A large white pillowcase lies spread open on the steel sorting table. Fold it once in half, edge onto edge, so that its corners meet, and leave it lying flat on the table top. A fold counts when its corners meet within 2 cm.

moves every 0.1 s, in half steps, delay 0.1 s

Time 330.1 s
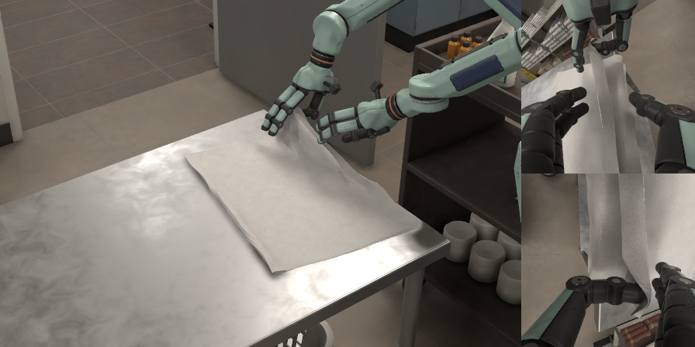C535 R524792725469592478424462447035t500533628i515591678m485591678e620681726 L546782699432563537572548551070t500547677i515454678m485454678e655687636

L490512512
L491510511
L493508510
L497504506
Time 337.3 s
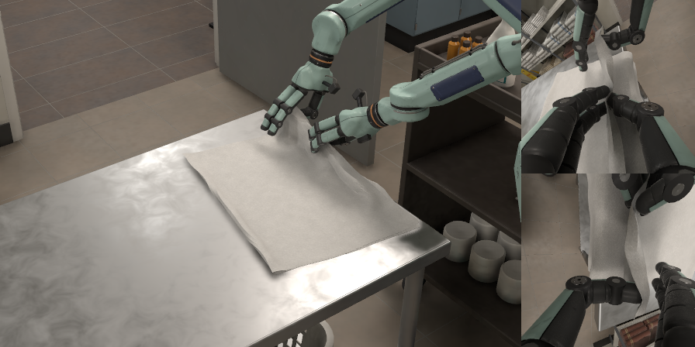C535 R523793726469592478424462447035t500533628i515591678m485591678e619682726 L536787699431562538571548551000t500507677i515494678m485495679e648693638

hold
hold
R498500504
R495500507
R495500507
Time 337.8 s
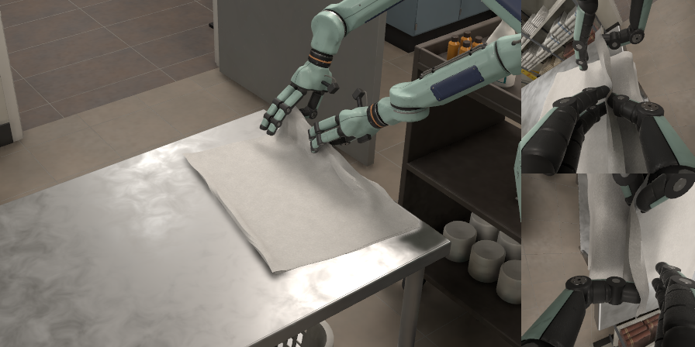C535 R523793727469592478424462447036t500533628i515591678m485591678e619682726 L536786699431562538571548551000t500507677i515494678m485495679e648693638

R495498507
hold
hold
hold
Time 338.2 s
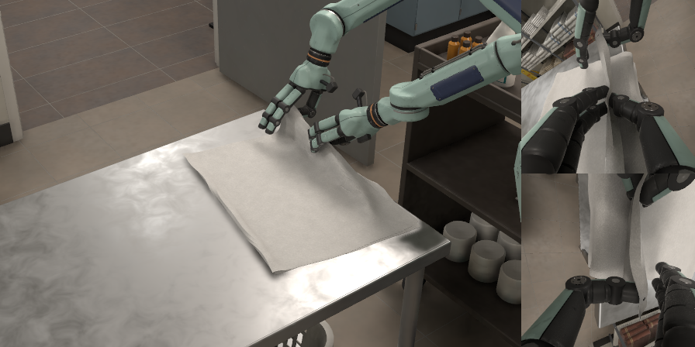C535 R522793728469592478424462447036t500533629i515591678m485591678e618683726 L536786699431562538571548551000t500507677i515494678m485495679e648693638

hold
R498498504
R495498507
R494498508
R494498508
hold
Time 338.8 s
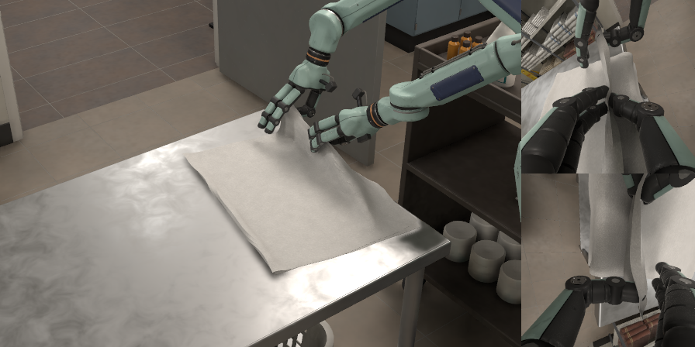C535 R522793729469592478424462447036t500532629i515591678m485591678e618684726 L536786699431562538571548551000t500507677i515494678m485495679e648693638

hold
hold
hold
R495498507
R494498508
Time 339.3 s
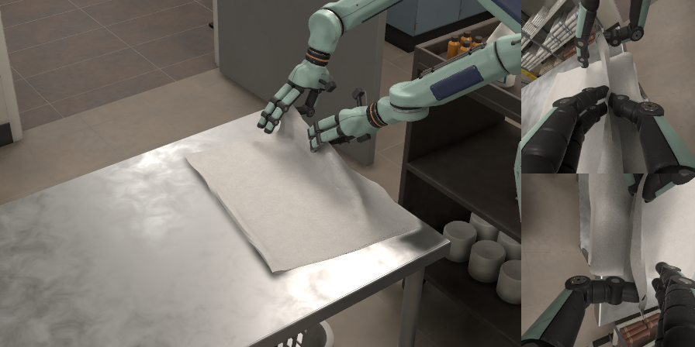C535 R521793729469592478425462447036t500532630i515591678m485591678e618684726 L536786699431562538571548551000t500507677i515494678m485495679e648692638

R493498510
R493496510
hold
hold
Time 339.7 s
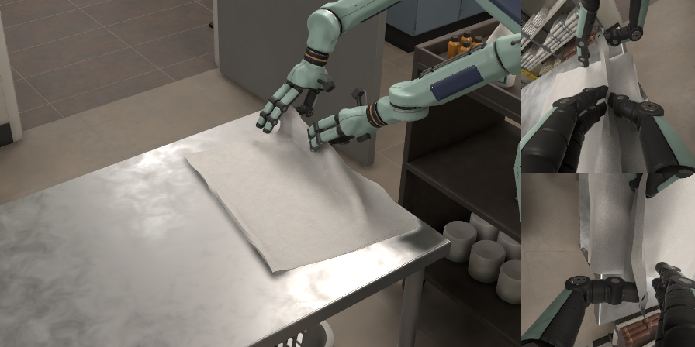C535 R520793730469592478425462446036t500532630i515591678m485591678e617685726 L536786700431562538571548551000t500506677i515494678m485495679e647692638

hold
hold
R495496510
R492496512
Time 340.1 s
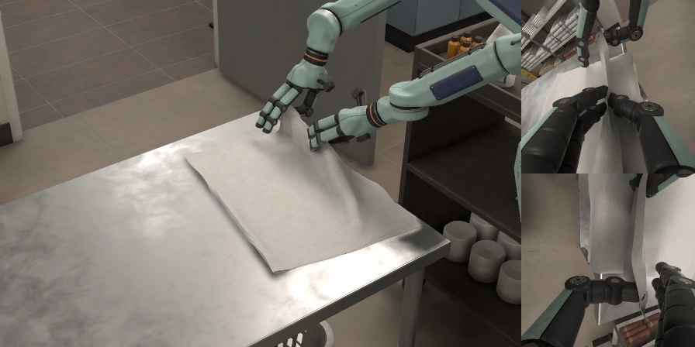C535 R520793730468592478425462446036t500532630i515591678m485591678e617685726 L536786700431562538571548551000t500506677i515494678m485495679e647692638

R491496514
R491494514
Rt500501498
hold
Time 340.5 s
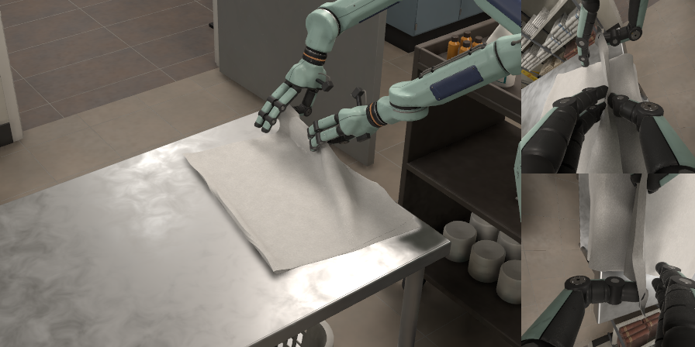C535 R519793731468592479425462446036t500532631i515591678m485591678e617686726 L536786700431562538571548551000t500506677i515493679m485495679e647693638

hold
hold
R495494513
R494494514
R492494515
